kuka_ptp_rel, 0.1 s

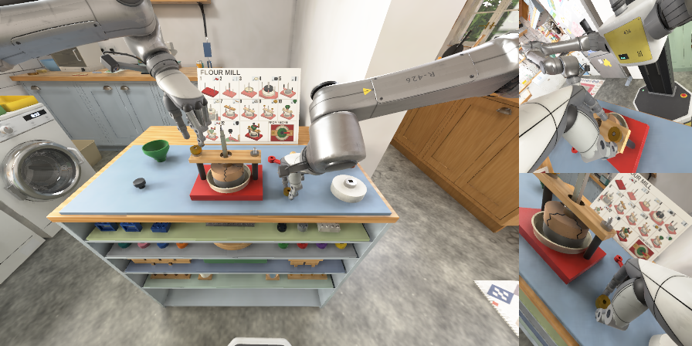R joints 113 60 -94 127 -107 62 -97, 490 -75 32, -1 0 -100, 97 26 -1, 12, tips 15 31 134, 16 72 136, 7 47 73, -11 45 65. L joints 104 68 -73 98 149 -87 -67, 533 177 173, 0 -1 -100, 57 82 -1, 27, tips 14 -21 134, 16 -81 136, 7 -47 80, -11 -43 71. Torso joints 552. Camera 141 2 381, 77 1 -63, 2 -100 0

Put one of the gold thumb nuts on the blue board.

R: PTP_REL {A1 -0.02, A2 -0.17, A3 -0.27, A4 0.05, A5 -0.32, A6 -0.15, A7 0.31}
R: GRIP(0.0)
L: PTP_REL {A1 0.03, A2 -0.01, A3 0.01, A4 -0.05, A5 0.02, A6 -0.04, A7 0.01}
L: GRIP(27.2)
